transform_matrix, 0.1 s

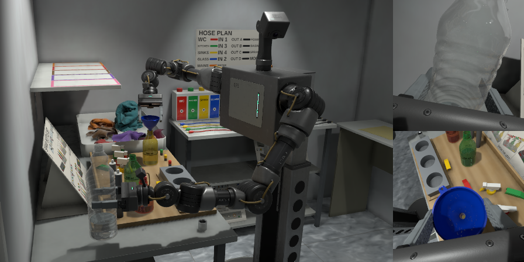R 382 -372 238, 28 58 -77, 90 -43 0, 83. L 801 140 164, 94 -35 0, -35 -94 -1, 78. Base. Camera 1110 1188 695, -51 -81 -29, -85 53 2
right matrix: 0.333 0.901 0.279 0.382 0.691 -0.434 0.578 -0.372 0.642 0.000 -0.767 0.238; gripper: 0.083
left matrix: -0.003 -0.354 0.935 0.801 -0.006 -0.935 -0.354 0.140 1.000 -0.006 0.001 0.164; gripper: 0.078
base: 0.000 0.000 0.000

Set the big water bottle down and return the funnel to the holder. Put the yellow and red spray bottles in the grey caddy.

right matrix: 0.333 0.901 0.279 0.382 0.690 -0.434 0.578 -0.372 0.642 0.000 -0.767 0.238; gripper: 0.081
left matrix: -0.001 -0.354 0.935 0.802 -0.007 -0.935 -0.354 0.140 1.000 -0.006 -0.002 0.146; gripper: 0.071
